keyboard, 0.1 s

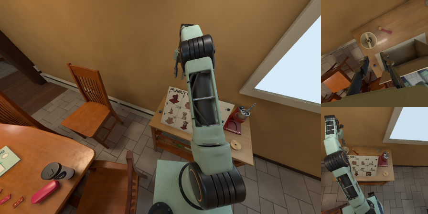R 139 483 669, 0 100 -1, 84 -1 -55, 42. Base. Head 5 52. Camera 764, 0 79 62, 100 0 0

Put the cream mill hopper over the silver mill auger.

> d1 f15 w9
